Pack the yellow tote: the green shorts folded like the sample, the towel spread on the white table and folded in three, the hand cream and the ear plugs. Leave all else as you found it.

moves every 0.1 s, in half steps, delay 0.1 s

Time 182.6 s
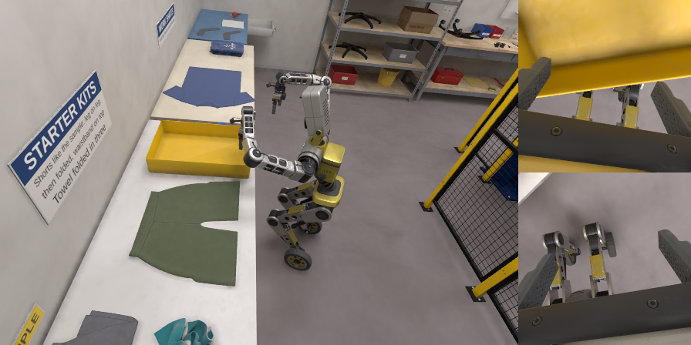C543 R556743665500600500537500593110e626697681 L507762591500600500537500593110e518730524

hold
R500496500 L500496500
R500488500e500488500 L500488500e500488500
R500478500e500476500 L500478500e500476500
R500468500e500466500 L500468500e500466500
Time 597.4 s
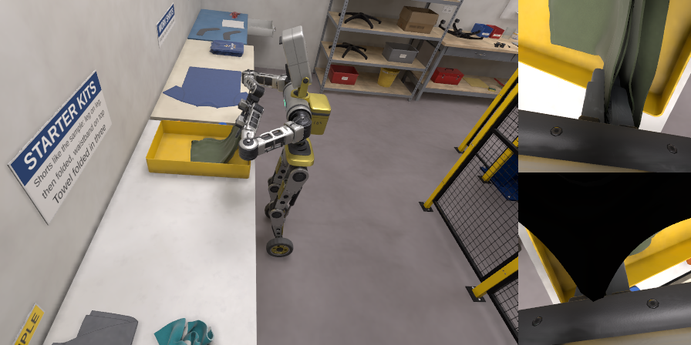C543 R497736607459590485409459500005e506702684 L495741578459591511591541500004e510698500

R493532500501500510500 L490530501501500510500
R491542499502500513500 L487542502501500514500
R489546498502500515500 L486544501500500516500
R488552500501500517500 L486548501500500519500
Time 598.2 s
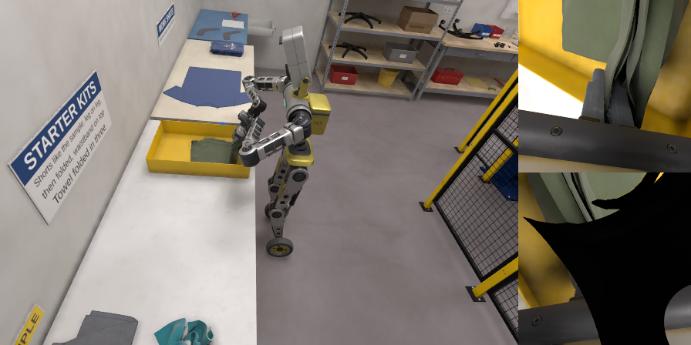C543 R492756607440579486421439500005e510714685 L490759578439579511579561500004e512711501

R493534500499500513500 L491534499501500514500
R496520500 L495518501
R497506501501500503500
R500500500 L500500500
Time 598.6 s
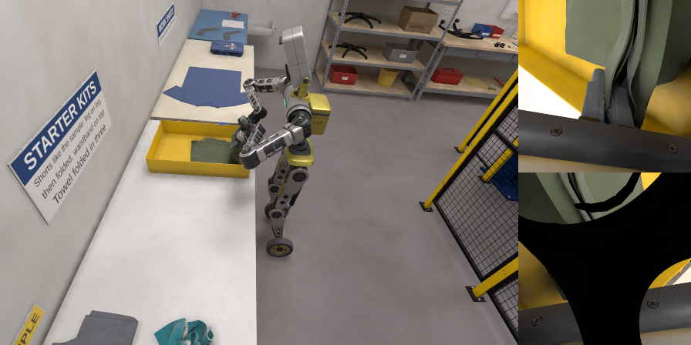C543 R491761607435575486424434500005e511717685 L488764578435575511575566500004e513713502

hold
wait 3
L500498500504504500500
L501496503510510499500
R500500500 L502496504513512501500
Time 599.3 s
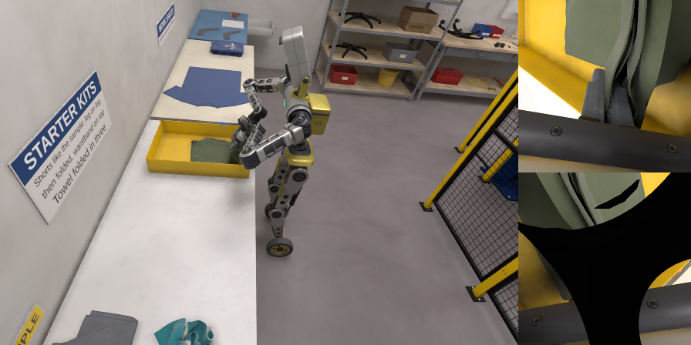C543 R491761607435575486424435500005e511717685 L488764578435575514575566500004e514712499

R500500500500500500515 L504496505513512501500
R497502501 L505496503513512498500
R496504500 L505496503513512498500
R496504500 L502496504513510501500
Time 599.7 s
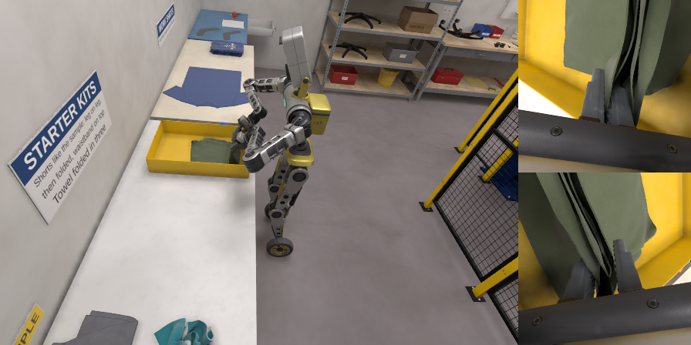C543 R491761607435575486424435500020e511717685 L489763579437573527576565500004e519711493

R498504499 L502496504513510501500
R498506499 L503496502514512499500
R496506500 L505496503512512500500
R496504500 L503498502507506500500
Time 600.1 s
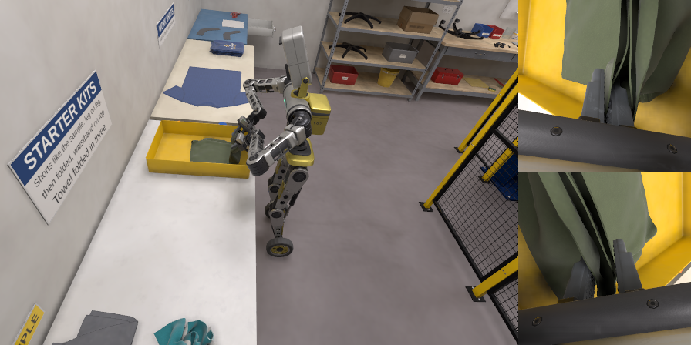C543 R490762606435575486424435500020e511717685 L490762580439569539575566500004e523710487

R496504500
R496504500
R496504500
R496504500
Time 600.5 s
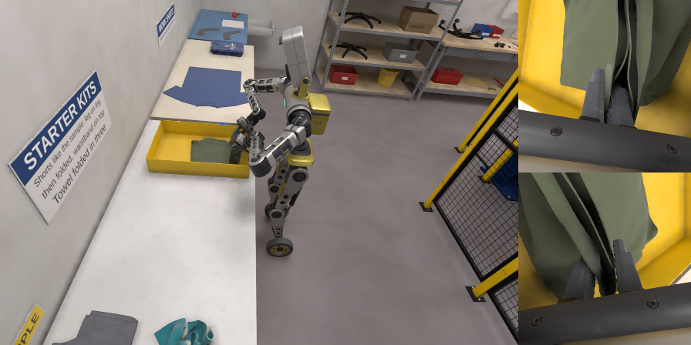C543 R489763606435575486424435500020e511717685 L490762580440569541575566501004e524710487

R496504500
R497504498
R497504498 L500498500
hold
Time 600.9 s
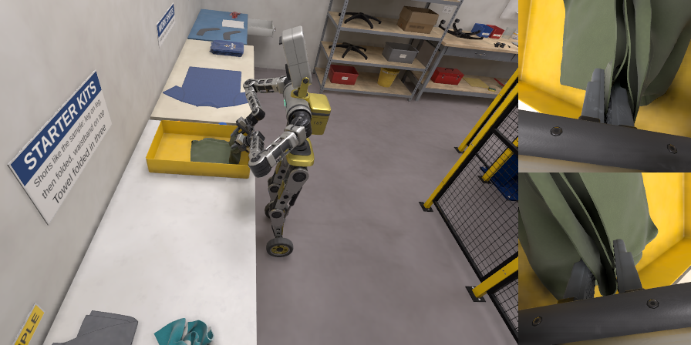C543 R489764606435575486424435500020e511718684 L490762580440569541576566501004e524710487

hold
R500500500500500500490
R500500500500500500490 L500500500
R500500500500500500492
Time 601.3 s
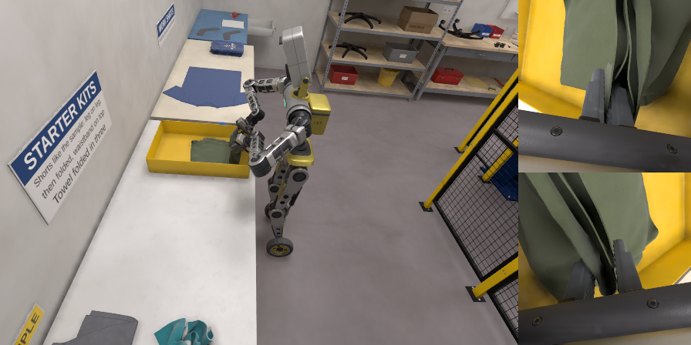C543 R488764606435575486424435500010e511718684 L490762580440569541576566501004e524710487

R500500500500500500495
hold
hold
hold
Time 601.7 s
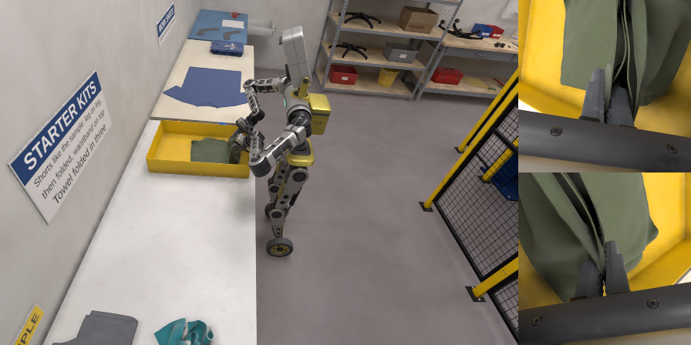C543 R488764606435575486424435500005e511718684 L490762580440569541575566501004e524710487

R500500500500500500490
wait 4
R499500502
R497500501 L497500501 B499500500
R496500500 L496500500 B498500500
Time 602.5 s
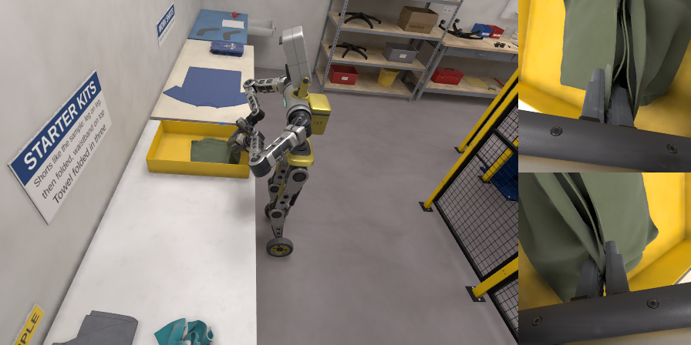C543 R488764606435575486424435500005e511718685 L490762580440569541576566501004e524710487

R496500500 L496498500 B497500500
R493500500 L494498499 B497500500
R490500501 L490500501 B496500500
R488500500 L487500499 B494500500
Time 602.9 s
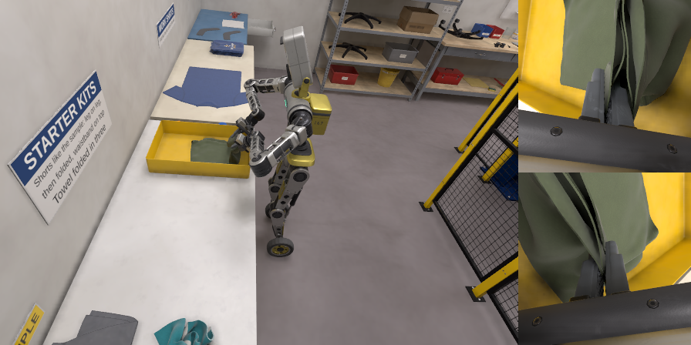C543 R488764606435575486424435500005e513717685 L490762580440569541576566501004e525710487

R488500500 L488498500 B493500500
R486498501 L487498499 B493500500
R483500501e496490500 L483500501 B492500500
R481500500e496490500 L481500500 B491500500
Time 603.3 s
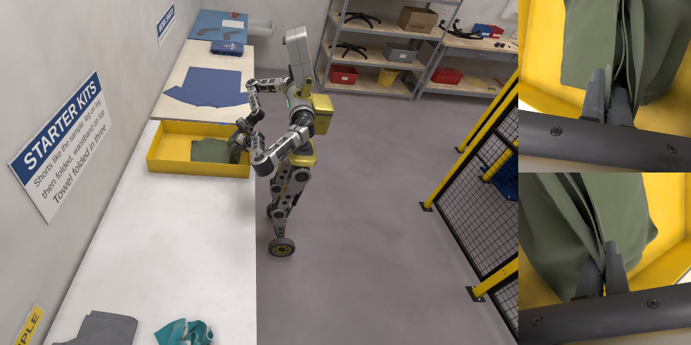C543 R488764606435575486424434500005e515716685 L490762580440569541576566501004e528709487

R484500500e497492501 L483498501 B491500500
R481498500 L481498500 B490500500
R477500500 L477500500 B489500500
R477500500 L475500499 B488500500
